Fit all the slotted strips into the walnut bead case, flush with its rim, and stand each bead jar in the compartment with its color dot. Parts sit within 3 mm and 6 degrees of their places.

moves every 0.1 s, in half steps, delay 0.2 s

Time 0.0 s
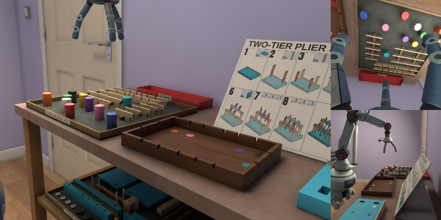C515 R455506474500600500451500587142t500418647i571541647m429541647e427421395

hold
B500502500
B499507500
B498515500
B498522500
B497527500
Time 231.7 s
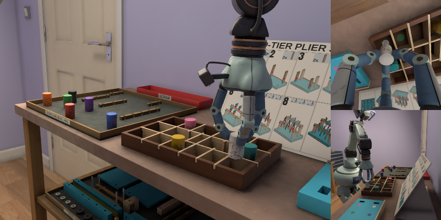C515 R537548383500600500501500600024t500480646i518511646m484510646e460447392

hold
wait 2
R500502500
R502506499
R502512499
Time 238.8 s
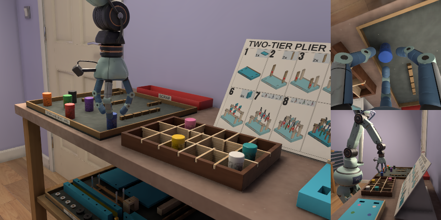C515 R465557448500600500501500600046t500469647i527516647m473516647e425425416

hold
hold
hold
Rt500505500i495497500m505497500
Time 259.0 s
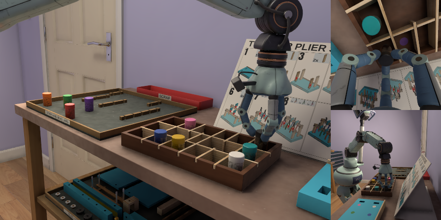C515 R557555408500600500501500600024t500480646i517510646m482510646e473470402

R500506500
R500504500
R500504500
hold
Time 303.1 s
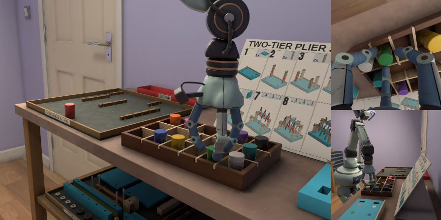C515 R528558390500600500501500600041t500471646i525514646m475514647e457445396

R500484500
R498478501
R500472500
R500476500
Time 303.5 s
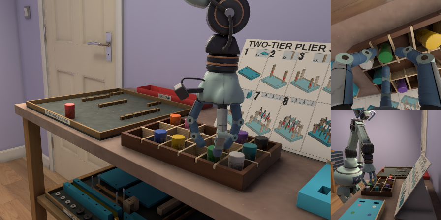C515 R528554390500600500501500600041t500471646i525514646m475514647e456443396

R500488500
hold
hold
hold
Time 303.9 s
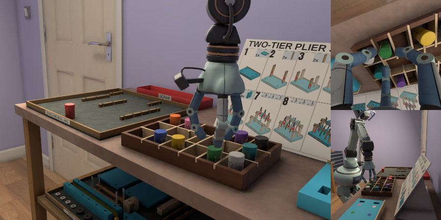C515 R528551390500600500501500600041t500471646i525514646m475514647e455442396

R487490509t500498500i502502500m498501500
R471480522
R450478539
R433484550
R428492557
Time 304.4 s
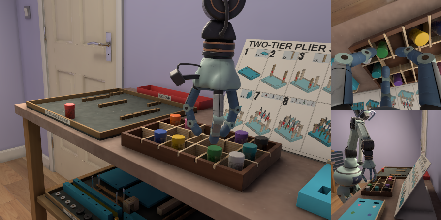C515 R524548394500600500501500600045t500470646i526515646m473515647e449437398

R430496560
R430498560
R427500559
R426502558
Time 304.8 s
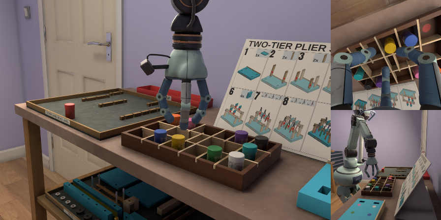C515 R508547406500600500501500600046t500470646i527516646m473515647e438429403

R425502556
R424500559
R426500558
R424500559
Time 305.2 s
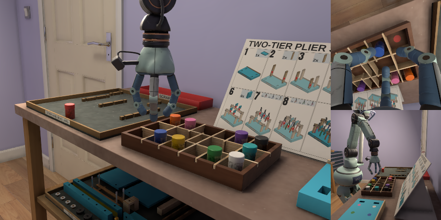C515 R492547419501600499501501600046t500470646i527516646m473515647e428424406

R424498559
R427498559
R425500560
R426500558
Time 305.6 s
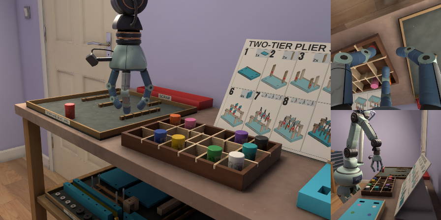C515 R475547433501600499501501600046t500470646i527516646m473515647e419421408

R425500556
R425498556
R424498559
R427500559
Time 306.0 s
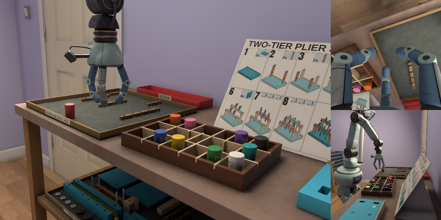C515 R459547445501600499501501600046t500470646i527516646m473515647e413419409

R427502559
R427502559
R431504558
R439514551
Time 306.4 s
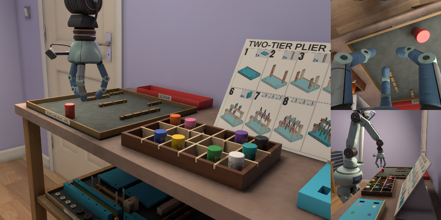C515 R443547458501600499501501600046t500470646i527516646m473515647e410419411

R451526541
R472530528
R486530516
R494526505
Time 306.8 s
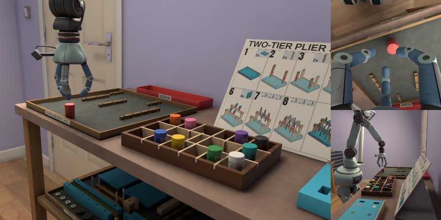C515 R430551468501600499501501600046t500470646i527516646m473515647e411421418

R498522501
R502516499
R502512499
R500510500
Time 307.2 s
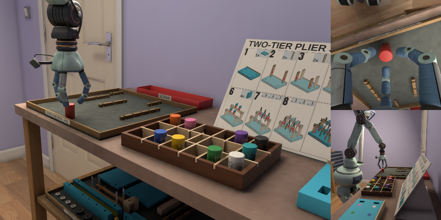C515 R429556470500600500501500600046t500470646i527516646m473515647e413423422

R498508501
hold
hold
hold
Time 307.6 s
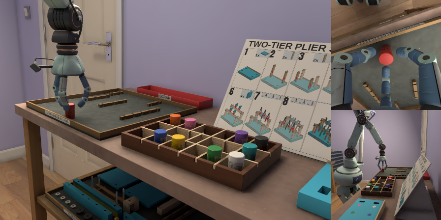C515 R429558470500600500501500600046t500470646i527516646m473515647e413423423

Rt500504500i497498500m505498500
hold
Rt500504500i497498500m505497500
Rt500504501i497498501m504497500
Rt500504501i497498501m504497500
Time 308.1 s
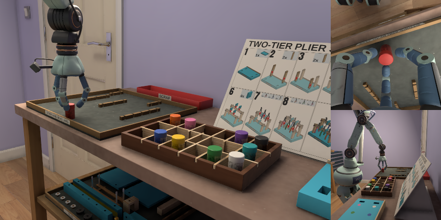C515 R429558470500600500501500600038t500474646i524514646m477513647e413423423

Rt500505500i496498500m505497500
Rt500506500i495497500m505497500
Rt500506500i495497500m505497500
Rt500501499i498499499m502499499
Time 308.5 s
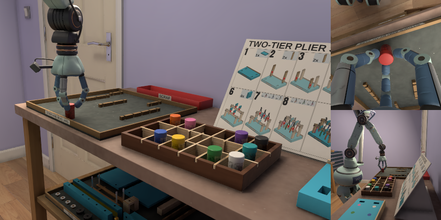C515 R429558470500600500501500600028t500479647i520512647m482510647e413423423

Rt500505497i493496496m507496496
Rt500509495i488493493m512493493
Rt500512495i486492493m514492492
hold
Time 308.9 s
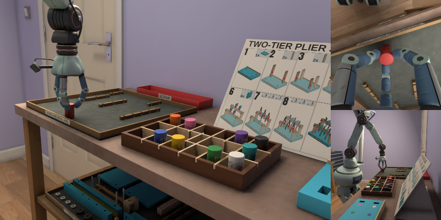C515 R429558470500600500501500600025t500480646i519511646m483510646e413423423

Rm513492493
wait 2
R500496500
R500490500
R500482500
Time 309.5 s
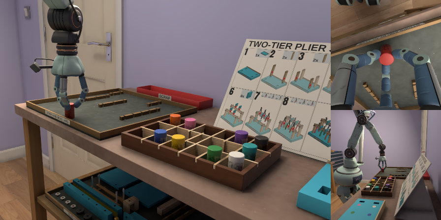C515 R429558470500600500501500600024t500480646i519511646m484509646e413423423

R500476500
R500468500
R502460499
R510448493
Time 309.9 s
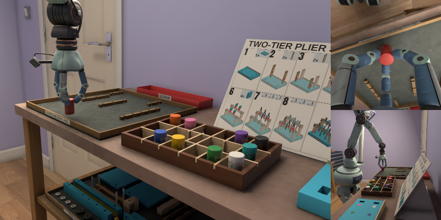C515 R429553470500600500501500600024t500480646i519511646m484509646e411421419

R522444482
R544458467
R560478454
R567494450
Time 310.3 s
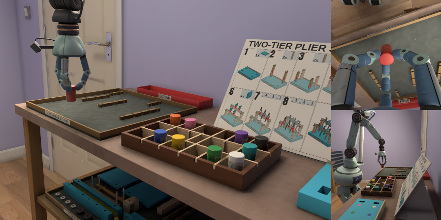C515 R434542466500600500501500600024t500480646i519511646m484509646e408418410

R568500448
R567502446
R568502443
R568502443
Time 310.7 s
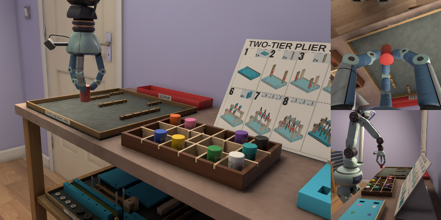C515 R449541454499600501501499600024t500480646i519511646m484509646e409418406

R569502445
R568504448
R568504448
R569502447
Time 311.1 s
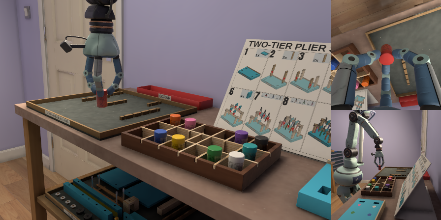C515 R463541442499600501501499600024t500480646i519511646m484509646e412418406

R569500445
R569500445
R566502449
R561508456
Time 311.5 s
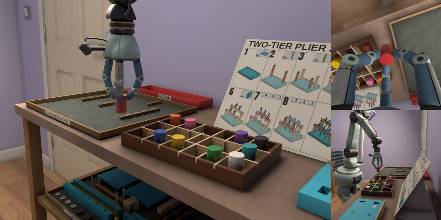C515 R478541430499600501501499600024t500480646i519511646m484509646e419420406

R549518464
R528524477
R512526489
R505522497
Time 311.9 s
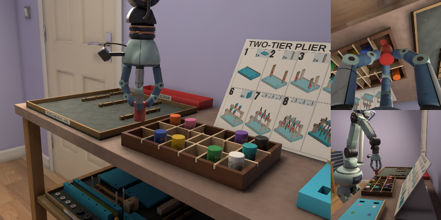C515 R488545422499600500501500600024t500480646i519511646m484509646e426423406

R502516499i487491494m512492494
R500510500
R500504500
R500502500
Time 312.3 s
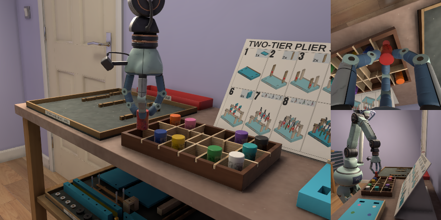C515 R489549422500600500501500600024t500480646i519511646m484509646e429425406

hold
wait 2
R500502500
R502506499
R502510499
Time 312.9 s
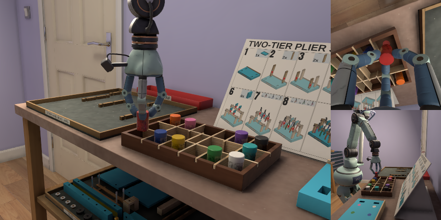C515 R489549421500600500501500600024t500480646i519511646m484509646e429425407

R500514500
R498518501
R500520500
R500518500
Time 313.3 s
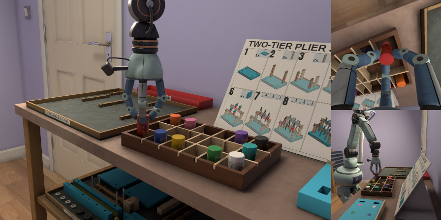C515 R489552421500600500501500600024t500480646i519511646m484509646e431426407

R500516500
R500514500
R500512500
R502508499
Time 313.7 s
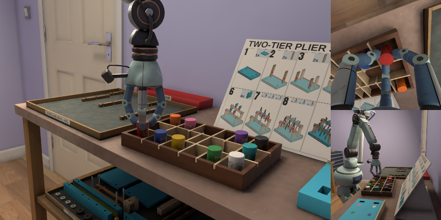C515 R489556421500600500501500600024t500480646i519511646m484509646e434428408

R502506499
R500504500
R500504500
hold
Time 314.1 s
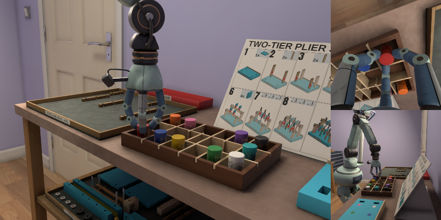C515 R489557421500600500501500600024t500480646i519511646m484509646e435428408

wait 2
Rt500506497i493495497m506496497
Rt500501500i499500500m501500500
Rt500498500i502501500m498501500
Rt500496500i503502500m497502500
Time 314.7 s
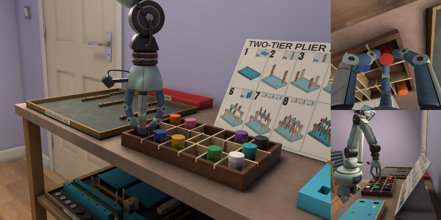C515 R490558421500600500501500600026t500480647i520511647m483510646e435428408

Rt500492500i506504500m493504500
Rt500493500m493504500
Ri503501500m495503500
hold
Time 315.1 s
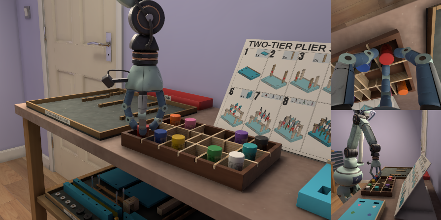C515 R490558421500600500501500600039t500472647i525515647m477513647e435428408

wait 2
R500498500
R500496500
R500490500
R500484500
